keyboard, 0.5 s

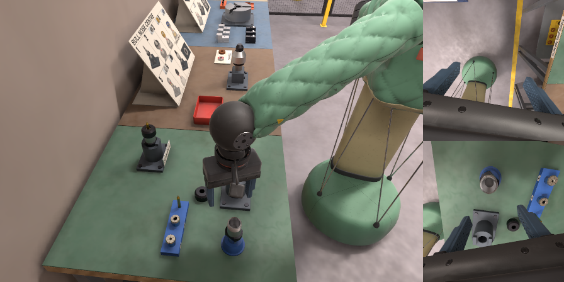R 37 534 384, 0 100 1, -97 0 -26, 79. L 536 339 456, 0 100 0, -94 0 35, 110. Camera 677, -1 69 73, 100 1 0

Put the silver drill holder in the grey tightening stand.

R> d6 f7 s25 q18 x12
